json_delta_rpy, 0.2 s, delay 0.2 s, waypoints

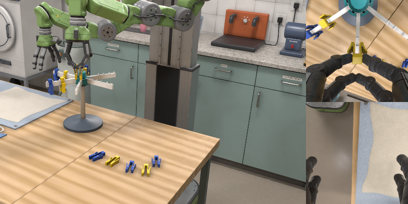R 346 -473 164, 0 0 -100, 100 7 0, 126, tips 18 -74 147, 18 74 147, -18 74 147, -18 -74 147. L 618 -68 297, 15 8 -99, -49 87 0, 10, tips 18 13 146, 18 -13 146, -18 -8 144, -18 3 144. Base. Camera 1740 828 741, -83 -42 -38, -47 88 5

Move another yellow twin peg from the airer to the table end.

{"right": {"position": {"x": 0.1, "y": 0.2, "z": 0.0}, "rotation": {"roll": -0.2, "pitch": 0.1, "yaw": 0.0}, "middle": {"middle_x": 0.0, "middle_y": -0.1, "middle_z": 0.0}}, "left": {"position": {"x": 14.4, "y": 39.8, "z": -0.8}, "rotation": {"roll": -0.1, "pitch": 0.0, "yaw": 0.8}, "grip": 0.00, "thumb": {"thumb_x": 0.0, "thumb_y": -6.5, "thumb_z": -2.5}, "index": {"index_x": 0.0, "index_y": 9.4, "index_z": -3.5}, "middle": {"middle_x": 0.0, "middle_y": 4.5, "middle_z": -1.5}, "ring": {"ring_x": 0.0, "ring_y": -3.9, "ring_z": -1.5}}, "base": {"forward": 0.5, "left": 0.6, "turn_left": 0.0}}
